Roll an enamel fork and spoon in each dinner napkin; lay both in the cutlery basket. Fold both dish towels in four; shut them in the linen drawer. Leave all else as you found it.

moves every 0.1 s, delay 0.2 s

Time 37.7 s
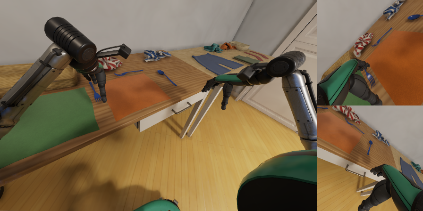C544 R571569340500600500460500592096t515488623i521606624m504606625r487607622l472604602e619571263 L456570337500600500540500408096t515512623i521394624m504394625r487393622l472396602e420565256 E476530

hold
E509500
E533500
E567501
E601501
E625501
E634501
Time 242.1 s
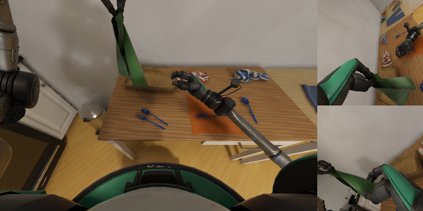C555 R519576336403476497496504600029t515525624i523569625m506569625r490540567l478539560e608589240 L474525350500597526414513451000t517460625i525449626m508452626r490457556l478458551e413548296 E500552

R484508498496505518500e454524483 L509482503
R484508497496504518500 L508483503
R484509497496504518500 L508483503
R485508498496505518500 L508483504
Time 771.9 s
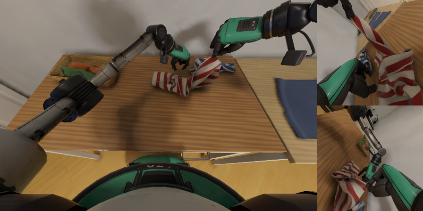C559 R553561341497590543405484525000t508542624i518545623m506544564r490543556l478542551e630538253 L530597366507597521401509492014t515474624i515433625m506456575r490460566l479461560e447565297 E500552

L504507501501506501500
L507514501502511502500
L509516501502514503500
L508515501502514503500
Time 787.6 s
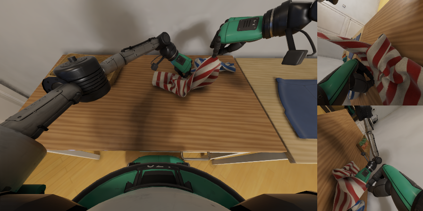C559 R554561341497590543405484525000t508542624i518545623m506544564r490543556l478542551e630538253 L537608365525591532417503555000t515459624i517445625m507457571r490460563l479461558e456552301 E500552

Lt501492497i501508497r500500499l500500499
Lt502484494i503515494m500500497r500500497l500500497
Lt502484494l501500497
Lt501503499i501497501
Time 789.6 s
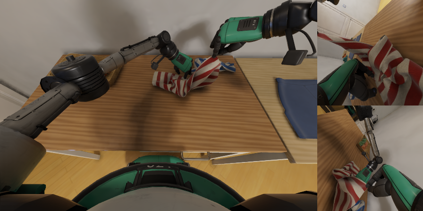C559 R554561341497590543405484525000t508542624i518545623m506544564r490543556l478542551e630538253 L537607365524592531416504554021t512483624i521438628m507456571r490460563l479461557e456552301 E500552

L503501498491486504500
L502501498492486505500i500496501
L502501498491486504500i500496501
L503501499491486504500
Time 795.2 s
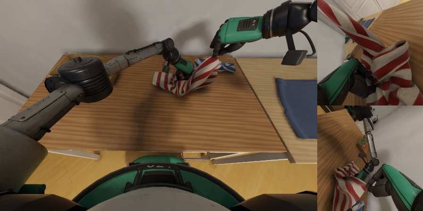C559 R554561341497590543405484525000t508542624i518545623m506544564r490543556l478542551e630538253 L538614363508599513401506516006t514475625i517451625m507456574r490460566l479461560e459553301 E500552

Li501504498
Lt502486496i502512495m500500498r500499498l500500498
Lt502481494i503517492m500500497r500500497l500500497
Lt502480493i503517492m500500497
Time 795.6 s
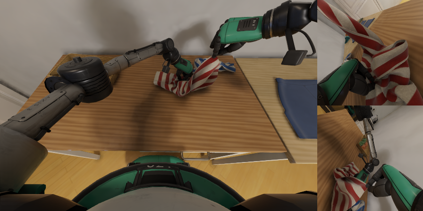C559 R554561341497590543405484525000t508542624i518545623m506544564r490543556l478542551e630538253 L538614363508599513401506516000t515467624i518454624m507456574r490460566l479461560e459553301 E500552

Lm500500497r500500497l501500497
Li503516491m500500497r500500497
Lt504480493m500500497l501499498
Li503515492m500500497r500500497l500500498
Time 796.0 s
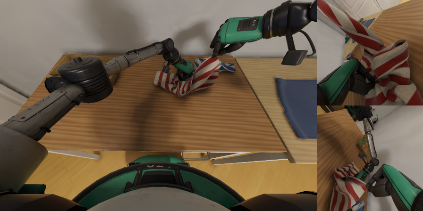C559 R554561341497590543405484525000t508542624i518545623m506544564r490543556l478542551e630538253 L538614363508599513401506516000t513465624i518457623m507456570r490460562l479461556e459553301 E500552

Lm500500497l500500498
Lm500500497r500499497l500500498
L500499501m500500497l500499498
L500498501
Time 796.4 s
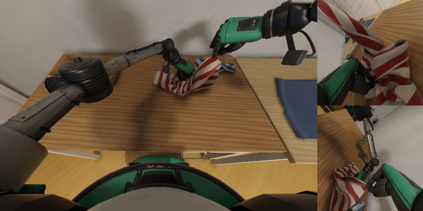C559 R554561341497590543405484525000t508542624i518545623m506544564r490543556l478542551e630538253 L538614363508599513401506516000t512464624i518456623m507456566r490460559l479461554e459553301 E500552

Lm500499498r499499499l500499499
L500498500l500499499
L500498501r500499499l500499499
L499495501r500499499l500499499
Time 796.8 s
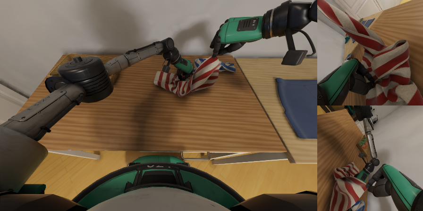C559 R554561341497590543405484525000t508542624i518545623m506544564r490543556l478542551e630538253 L538614363508599513402506516000t512464624i518456623m507456563r490459557l479459552e459553301 E500552

L499493501r500498499
L499493501
L500494501i503513493
L499494501
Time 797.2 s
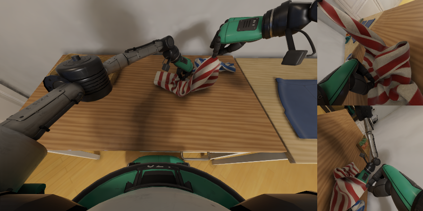C559 R554561341497590543405484525000t508542624i518545623m506544564r490543556l478542551e630538253 L538612363508599513401506516000t512464624i518456623m507455563r490457556l478458551e458552301 E500552

L499493501
L499493500
L500493500i503514493e500493503
hold
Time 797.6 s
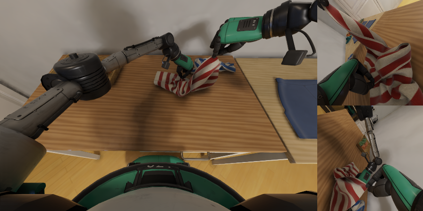C559 R554561341497590543405484525000t508542624i518545623m506544564r490543556l478542551e630538253 L538609364508599513401506516000t513463624i518455623m507455563r490457556l478458551e458551301 E500552

hold
hold
hold
hold
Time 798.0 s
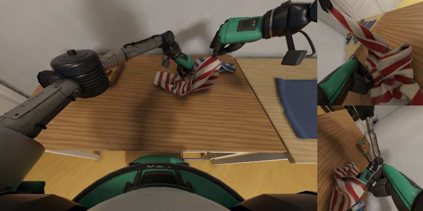C559 R554561341497590543405484525000t508542624i518545623m506544564r490543556l478542551e630538253 L538608364508599513401506516000t513463624i518455624m507455563r490457556l478458551e458549302 E500552

R500497500502500500500 L493490500501498500500i503514494
R500494501503500500500 L486480499502495500500t504491497i501503498m500501503r500501502l500501501
R500492502504500500500 L480475499502494500500t503506500i499485502m500502507r500502507l501501503
R499491503504500500500 L480478498502494500500t503515501i498475502m500500508r500501506l501502507
R500488502505500500500 L480481498502494499500t501516501i497476501m500499507r500501504l501501505
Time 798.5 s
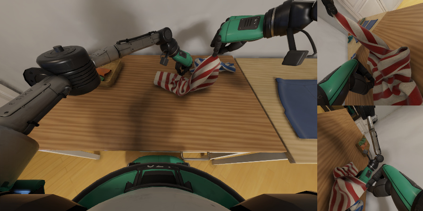C559 R554559341496589545405484525000t508542624i518545623m506544564r490543556l478542551e630538252 L534603364507599515401505512000t513463624i518454624m507456564r490458557l478459551e451547303 E500552

R500484502506500500500 L480485497502494499500t500512501m500500505r500500502
R500481503507500500500 L480488495502494499500t500505500i499494500r500500502l500500502
R500480503507500500500 L480489494502494499500r500500502e471489496
R500479503507500500500 L479490494501494499500r500500502l500500502
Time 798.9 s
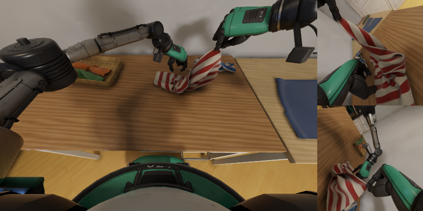C559 R553554342496585552405481524000t508542624i518545623m506544564r490543556l478542551e630537251 L526596363507598519400506504021t515478624i515429625m507456573r490459563l479460557e438543303 E500552

R500478503507500500500 L479490495501494500500
R499478503507500500500 L480491495502494500500r500501501l500501501
R499479503507500500500 L480490495502494499500r500501501
R499479503507500500500 L480490495502494499500
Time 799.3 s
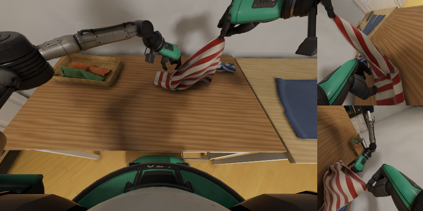C559 R553545344496580560405479522000t508542624i518545623m506544564r490543556l478542551e630536251 L518592360506597522400507495022t515479624i515427626m507457574r490459565l478460559e426539300 E500552

R500479503508500500500 L480491495501494499500
R499480503508500500500 L480490495502494500500
R499481503507500500500 L482491495502494500500e482489491
R499488502 L489494497501496500500
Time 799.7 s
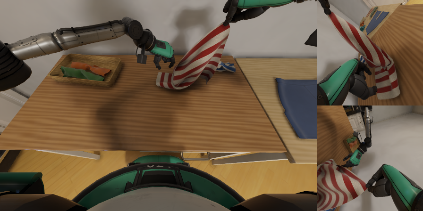C559 R553536346496573568405477519000t508542624i518545623m506544564r490543556l478542551e630536252 L509588358505597526401509486022t515479624i515427626m507457574r490460566l478461560e417537297 E500552

L496497499
R500500500
hold
hold
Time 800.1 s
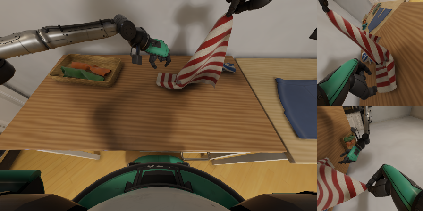C559 R553532346496570571405476518000t508543624i518545623m506544564r490543556l478542551e630535253 L505586357504596527402509482022t515479624i515427626m507457574r490460566l478461560e411534294 E500552

hold
hold
hold
hold
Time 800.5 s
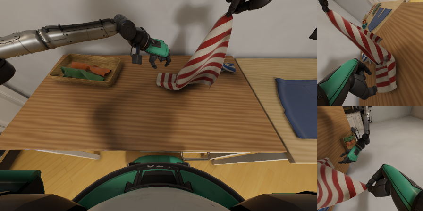C559 R553532346496570571405476518000t508543624i518545623m506544564r490543556l478542551e630535253 L505586357504596527402509482022t515479624i515427626m507457574r490460566l478461560e412534294 E500552

hold
hold
hold
hold
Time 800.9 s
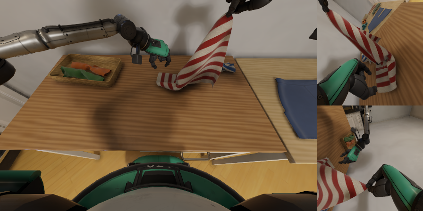C559 R553532346496570571405476518000t508543624i518545623m506544564r490543556l478542551e630535253 L505586357504596527402509482022t515479624i515427626m507457574r490460566l478461560e412534294 E500552

hold
hold
hold
hold
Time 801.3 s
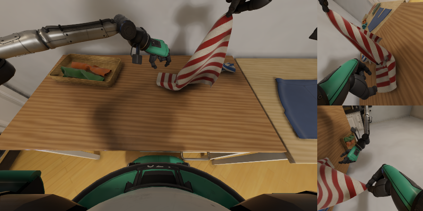C559 R553532346496570571405476518000t508543624i518545623m506544564r490543556l478542551e630535253 L505586357504596527402509482022t515479624i515427626m507457574r490460566l478461560e411534294 E500552

hold
hold
hold
hold
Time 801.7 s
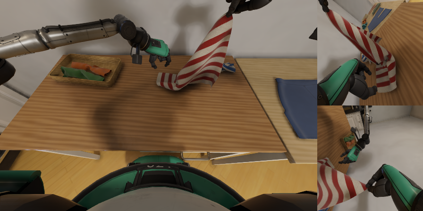C559 R553532346496570571405476518000t508543624i518545623m506544564r490543556l478542551e630535252 L505586357504596527402509482022t515479624i515427626m507457574r490460566l478461560e412534294 E500552

hold
hold
hold
hold
hold
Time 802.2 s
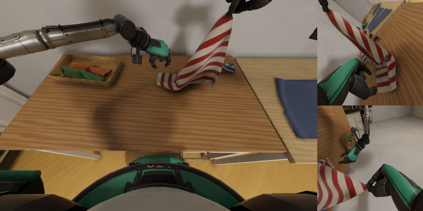C559 R553532346496570571405476518000t508543624i518545623m506544564r490543556l478542551e630535253 L505586357504596527402509482022t515479624i515427626m507457574r490460566l478461560e412534294 E500552

hold
hold
hold
hold
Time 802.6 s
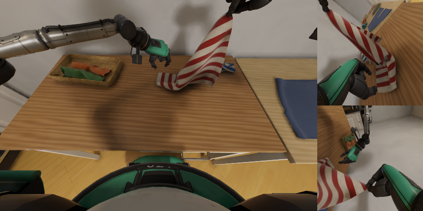C559 R553532346496570571405476518000t508543624i518545623m506544564r490543556l478542551e630535253 L505586357504596527402509482022t515479624i515427626m507457574r490460566l478461560e412534294 E500552

L502500482505502501500t500501500i500499500
L505501463510503502500t500504500i500496500
L508501452512504502500
L509502453512505502500
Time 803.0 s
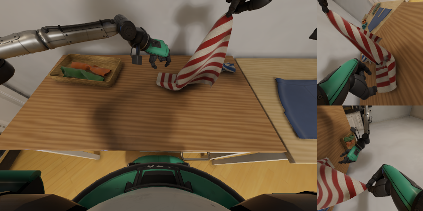C559 R553532346496570571405476518000t508543624i518545623m506544564r490543556l478542551e630535252 L506586355503596529402509483022t515479624i515427626m507457574r490460566l478461560e410534293 E500552

L513503457511505502500t500501500
L517503462511505502500e502505501
L526503470511504502500e513508509
L534503478511502503500e526510517
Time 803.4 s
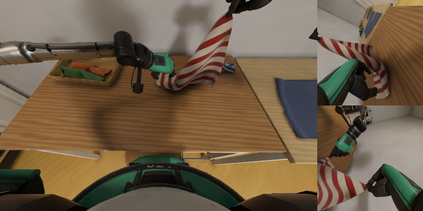C559 R553532346496570571405476518000t508543624i518545623m506544564r490543556l478542551e630535253 L510587337503589545401508491027t515483624i515424626m507457574r490460566l478461560e405533290 E500552

L541503485511501503500e536512521
L544502489511502503500e543511521
L545503490511502502500e546512518
L545505490511502502500e549511515
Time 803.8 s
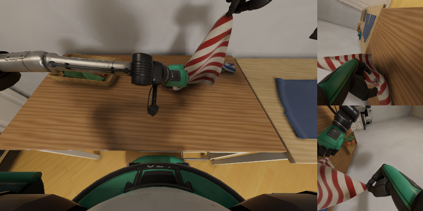C559 R553532346496570571405476518000t508543624i518545623m506544564r490543556l478542551e630535253 L523587328501581558400505495028t515483624i515424626m507457574r490460566l478461560e414537295 E500552

L544505491512502503500e549509512
L542505494511502503500e548508508
L537506498508501502500e541508504
L532507502505501501500e534506502
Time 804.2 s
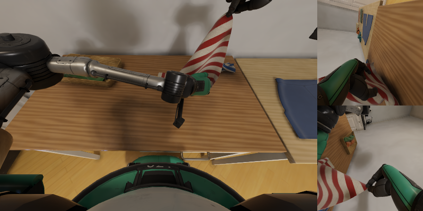C559 R553532346496570571405476518000t508543624i518545623m506544564r490543556l478542551e630535253 L541589325500571570400502498028t515483624i515424626m507457574r490460566l478461560e434541302 E500552

Re501497498 L528507505503501501500
L526507507503501501500
L525506508
L524507507502501500500e521512496
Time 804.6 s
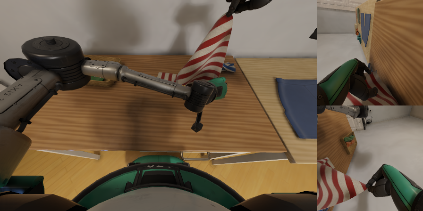C559 R553532346496570571405476518000t508543624i518545623m506544564r490543556l478542551e630535252 L555591326499565576400499500028t515483624i515424626m507457574r490460566l478461560e449543304 E500552

L524506507503502501500e520518494
L522505506e518520493
L514503504e511514495
hold
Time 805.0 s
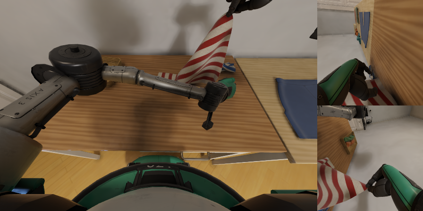C559 R553532346496570571405476518000t508543624i518545623m506544564r490543556l478542551e630534252 L565594329499563578400498501028t515483624i515424626m507457574r490460566l478461560e459548302 E500552

hold
hold
L499500500501500500500
hold
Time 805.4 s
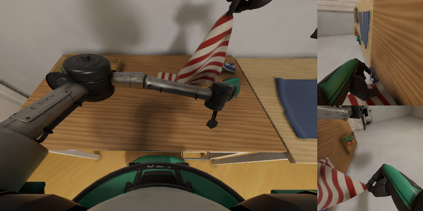C559 R553532346496570571405476518000t508543624i518545623m506544564r490543556l478542551e630534252 L569594330500562579400497502028t515483624i515424626m507457574r490460566l478461560e462551301 E500552

hold
L500503506e499508498
L500506512e498516495
L500508516e498519494
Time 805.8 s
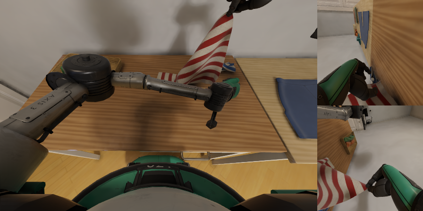C559 R553532346496570571405476518000t508543624i518545623m506544564r490543556l478542551e630534252 L569595330499561579400497501028t515483624i515424626m507457574r490460566l478461560e462551301 E500552

L500507515e498517494
L499508514e498512496
L499508514
L499508514
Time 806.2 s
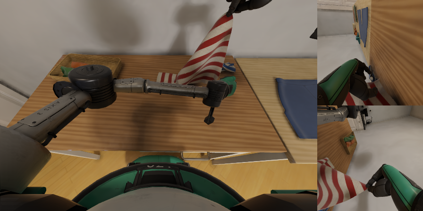C559 R553532346496570571405476518000t508543624i518545623m506544564r490543556l478542551e630534252 L569598335499561579400497501028t515483624i515424626m507457574r490460566l478461560e461558299 E500552

L499507513
L500504508
hold
L500500500
